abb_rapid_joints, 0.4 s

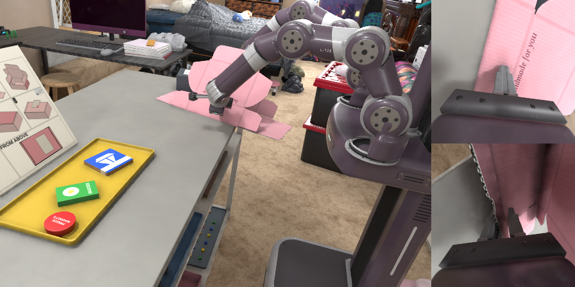R joints 24 45 17 75 50 52 -42, 565 -268 836, 30 52 -80, 20 78 59, 24. L joints -12 32 47 60 -99 -51 -46, 535 -90 850, 15 -82 -56, -2 -56 83, 0. Torso joints 607. Base. Camera 287 980 1283, 20 -86 -47, -96 -27 10
T_ROB_R: MoveAbsJ [24.1,44.8,16.5,75.4,49.9,51.6,-41.9], vmax, fine, tool0;
T_ROB_R: g_MoveTo 24.0;
T_ROB_L: MoveAbsJ [-12.3,32.3,47.3,59.9,-98.5,-50.8,-46.4], vmax, fine, tool0;
T_ROB_L: g_MoveTo 0.0;
Set_torso [607.3];
Set_base [0.0,0.0,0.0];

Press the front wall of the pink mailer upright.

T_ROB_R: MoveAbsJ [24.1,44.9,16.4,75.3,49.8,51.8,-41.5], vmax, fine, tool0;
T_ROB_R: g_MoveTo 0.0;
T_ROB_L: MoveAbsJ [-12.4,32.4,47.3,59.9,-98.5,-50.7,-46.4], vmax, fine, tool0;
